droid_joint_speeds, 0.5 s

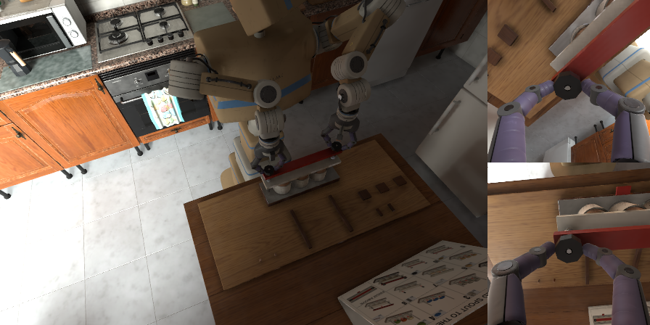R joints 128 8 -115 92 -70 36 88, 398 -127 194, 0 0 -100, 12 99 0, 32, tips 0 -24 146, 0 24 146. L joints 137 4 -130 96 -51 42 -132, 398 129 194, 0 0 -100, -66 -75 0, 31, tips 0 23 146, 0 -25 147. Torso joints 525. Base. Camera 860 -330 963, -55 14 -82, 35 94 -7

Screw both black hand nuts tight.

[0.00, 0.00, 0.00, 0.00, 0.00, 0.00, 0.00, 0.54, 0.000, -0.026, 0.001, 0.000, 0.026, 0.001, 0.00, 0.00, 0.00, 0.00, 0.00, 0.00, 0.00, 0.54, 0.000, 0.030, 0.001, 0.000, -0.024, 0.000, 0.000, 0.000, 0.000, 0.000]
